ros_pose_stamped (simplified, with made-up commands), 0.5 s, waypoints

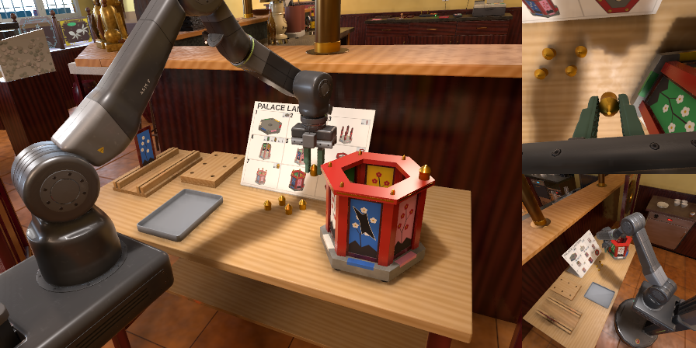R 615 -235 168, -1 0 -100, 10 -99 0, 23. Base. Camera -222 -630 610, 74 51 -44, 54 -84 -7
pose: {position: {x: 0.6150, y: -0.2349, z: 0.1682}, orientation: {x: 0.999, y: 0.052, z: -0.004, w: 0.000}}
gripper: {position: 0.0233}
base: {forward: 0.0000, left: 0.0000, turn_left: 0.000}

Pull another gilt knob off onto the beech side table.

pose: {position: {x: 0.6234, y: -0.2203, z: 0.0452}, orientation: {x: 0.999, y: 0.052, z: -0.001, w: 0.000}}
gripper: {position: 0.0002}
base: {forward: 0.0000, left: 0.0001, turn_left: 0.000}
